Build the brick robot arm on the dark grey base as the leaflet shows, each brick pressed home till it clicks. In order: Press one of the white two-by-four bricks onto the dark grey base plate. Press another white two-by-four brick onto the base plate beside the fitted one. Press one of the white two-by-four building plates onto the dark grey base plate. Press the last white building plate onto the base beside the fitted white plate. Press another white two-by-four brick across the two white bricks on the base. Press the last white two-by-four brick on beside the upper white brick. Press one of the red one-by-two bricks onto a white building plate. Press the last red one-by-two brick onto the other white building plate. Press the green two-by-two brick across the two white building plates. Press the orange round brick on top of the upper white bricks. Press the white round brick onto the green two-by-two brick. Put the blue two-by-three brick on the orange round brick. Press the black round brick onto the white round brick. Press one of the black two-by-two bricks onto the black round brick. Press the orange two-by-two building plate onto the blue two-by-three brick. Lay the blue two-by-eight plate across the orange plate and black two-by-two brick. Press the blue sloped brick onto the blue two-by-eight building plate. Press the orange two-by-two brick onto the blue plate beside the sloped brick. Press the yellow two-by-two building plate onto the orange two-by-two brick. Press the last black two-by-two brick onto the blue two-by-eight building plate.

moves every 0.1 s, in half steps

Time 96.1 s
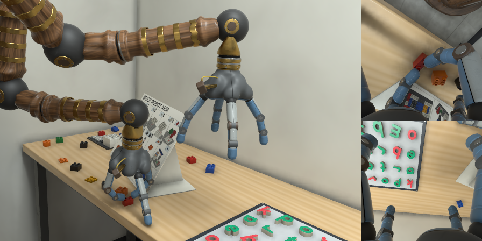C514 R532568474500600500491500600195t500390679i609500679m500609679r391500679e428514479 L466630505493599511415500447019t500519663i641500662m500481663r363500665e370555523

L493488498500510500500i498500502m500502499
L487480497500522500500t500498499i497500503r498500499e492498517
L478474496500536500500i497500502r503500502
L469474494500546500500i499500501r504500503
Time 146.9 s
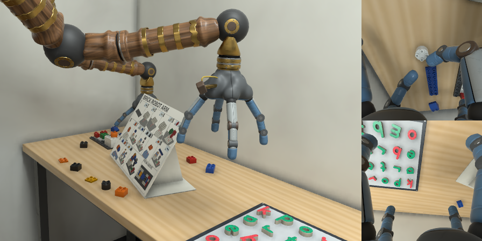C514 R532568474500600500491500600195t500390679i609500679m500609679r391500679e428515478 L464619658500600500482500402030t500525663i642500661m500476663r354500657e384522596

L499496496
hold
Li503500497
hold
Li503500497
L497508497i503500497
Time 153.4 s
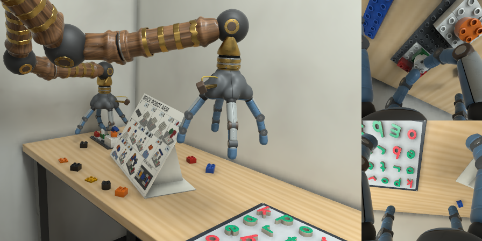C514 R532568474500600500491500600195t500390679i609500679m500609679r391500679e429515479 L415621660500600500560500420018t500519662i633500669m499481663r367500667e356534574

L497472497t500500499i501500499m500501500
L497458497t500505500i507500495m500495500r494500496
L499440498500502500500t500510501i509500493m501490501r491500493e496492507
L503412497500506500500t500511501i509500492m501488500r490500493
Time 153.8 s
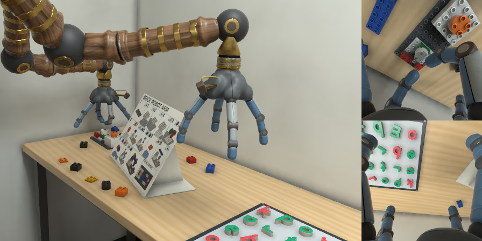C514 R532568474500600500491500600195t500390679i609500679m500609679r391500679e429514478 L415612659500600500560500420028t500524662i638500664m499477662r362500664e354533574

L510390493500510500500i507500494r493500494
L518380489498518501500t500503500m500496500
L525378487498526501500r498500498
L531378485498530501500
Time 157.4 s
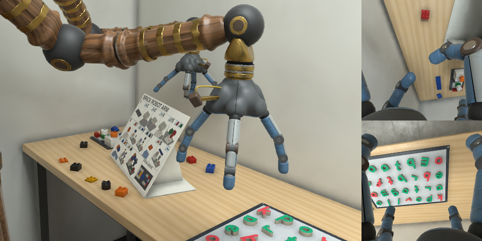C514 R532568433500600500517500599195t500390679i609500679m500609679r391500679e433514464 L514571617499600500478499403043t500531663i646500657m500469662r354500657e411512599

L565562434
L559566430
L552570427
L547572426
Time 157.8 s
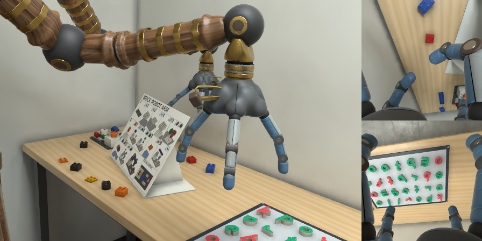C514 R532568433500600500517500599195t500390679i609500679m500609679r391500679e433515464 L528587602499600500478499403043t500531663i646500657m500469662r354500657e423517593

L540574423
L532576425
L525580427
L518586436
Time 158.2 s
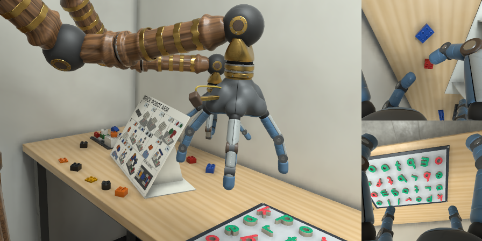C514 R532568433500600500517500599195t500390679i609500679m500609679r391500679e433515464 L535605586499600500478500403043t500531663i646500657m500469662r354500657e431524585

L512586446
L505572465
L499552482
L496526493
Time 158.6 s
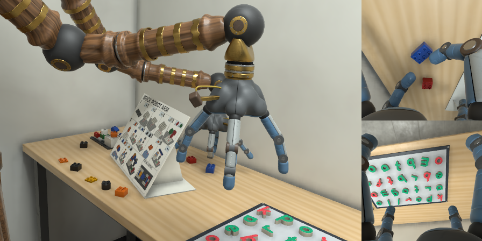C514 R532568433500600500517500599195t500390679i609500679m500609679r391500679e433515464 L537619580499600500478500403043t500531663i646500657m500469662r354500657e434528578

L496504498
hold
hold
L497522499
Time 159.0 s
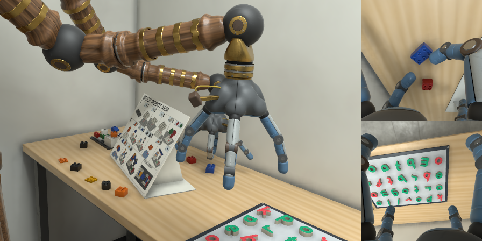C514 R532568433500600500517500599195t500390679i609500679m500609679r391500679e433515464 L537620580500600500478500403043t500531663i646500657m500469662r354500657e434529578

L497544502
L496546500
L496536500
L497518499
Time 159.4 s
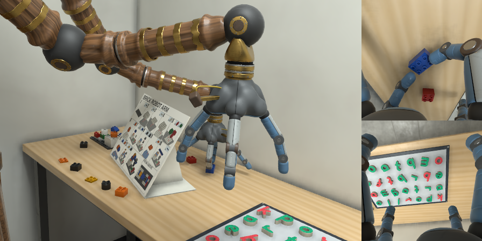C514 R532568433500600500517500599195t500390679i609500679m500609679r391500679e433514464 L536630581499600500478500403043t500531663i646500657m500469662r354500657e436530575

L497502499
hold
Lt500497500m500502500
Lt500495500m500508500
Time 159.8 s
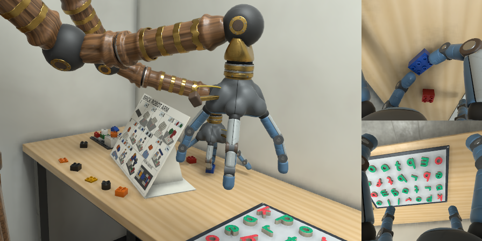C514 R532568433500600500517500599195t500390679i609500679m500609679r391500679e433515464 L536630581500600500478500403041t500530663i646500657m500470662r354500657e436530575

Lt500495500m500504500
Lt500495500m500505500
Lt500498500m500501500
Lt500500499i498500502m500502499r502500502
Li496500504r503500503
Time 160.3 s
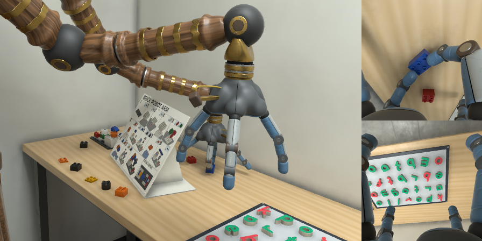C514 R532568433500600500517500599195t500390679i609500679m500609679r391500679e433514464 L536630581500600500478500403034t500526663i646500658m500473663r355500658e436530575

Li495500504r504500504
Lt500499499i497500502m500502499r504500504
Li499500501r504500503
Li498500501r501500501
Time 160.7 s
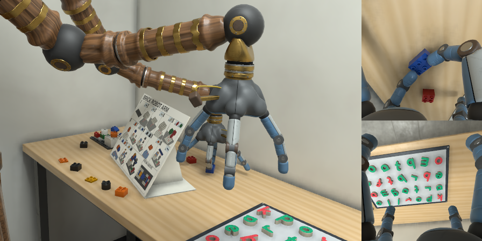C514 R532568433500600500517500599195t500390679i609500679m500609679r391500679e433514464 L536630581500600500478500403034t500527663i642500661m500474663r359500662e436530575

L499492498i497500502m500503499
L499468498t500498499i497500503r502500501
L496442498i496500503m500503498r502500501
L496430498i495500504r502500501
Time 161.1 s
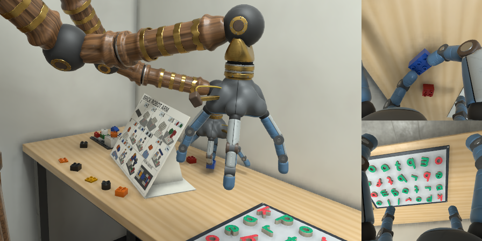C514 R532568433500600500517500599195t500390679i609500679m500609679r391500679e433514464 L537623581500600500477500403034t500527663i638500664m500474663r362500664e434529577

L497428499i497500502r505500504e495492512
L499416498i497500502e497488515
L498402497
L497388499
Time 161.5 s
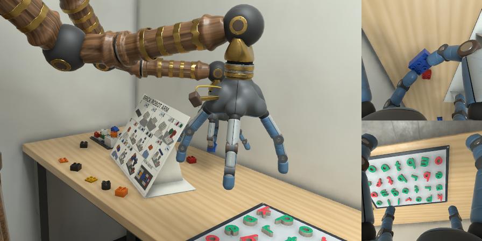C514 R532568433500600500517500599195t500390679i609500679m500609679r391500679e433515464 L536605581500600500478501403034t500527663i634500667m500474663r366500667e431527581

L497382499
L497380499
L495382499
L477390509
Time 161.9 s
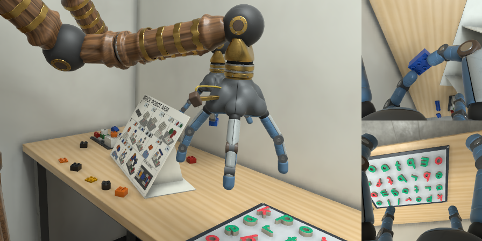C514 R532568433500600500517500599195t500390679i609500679m500609679r391500679e433515464 L536579581501600501478501403034t500527663i633500667m500474663r366500668e432521588

L456402524e476460542
L429422537e448456549
L410442548e428470540
L400458554
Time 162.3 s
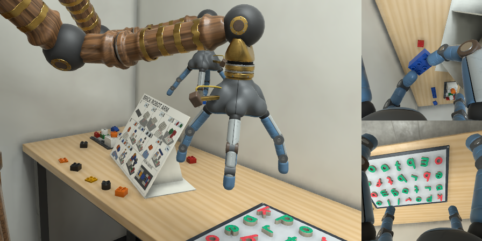C514 R532568433500600500517500599195t500390679i609500679m500609679r391500679e433514464 L522562589501600501478501403034t500527663i633500667m500474663r366500668e420514597

L397470554
L396478556
L396484556
L396490556
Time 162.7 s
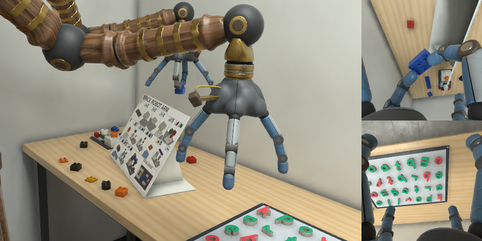C514 R532568433500600500517500599195t500390679i609500679m500609679r391500679e433514464 L500557601501600500477501403034t500527663i633500667m500474663r366500668e398513598

L395492557
L393494559
L395498557
L394500556
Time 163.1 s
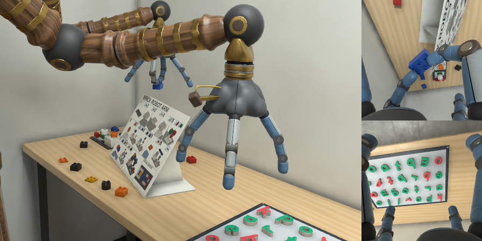C514 R532568433500600500517500599195t500390679i609500679m500609679r391500679e433514464 L477556615501600500477500403034t500527663i633500667m500474663r366500668e377512594

L396500556500498500500
L396502556500490500500
L395506555499480503500
L397508554501462502500
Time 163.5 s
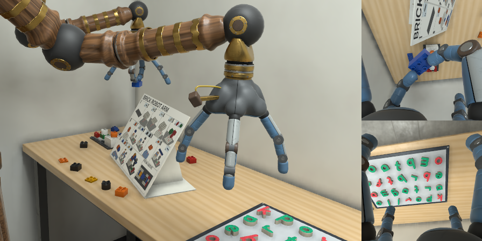C514 R532568433500600500517500599195t500390679i609500679m500609679r391500679e433514464 L454557628501600500485500401034t500527663i633500667m500474663r366500668e360511588

L401508553501446502500
L414508546501436502500
L427510538501430502500
L439512531501430502500e485506483
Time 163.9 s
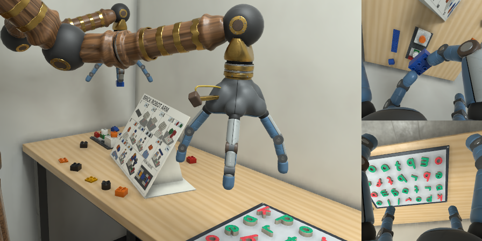C514 R532568433500600500517500599195t500390679i609500679m500609679r391500679e434514464 L435559638500600500532500405034t500527663i633500667m500474663r366500668e353515579

L454516525500434500500e482494492
L473546514500456500500e494510485
L488582503501482502500
L497604499
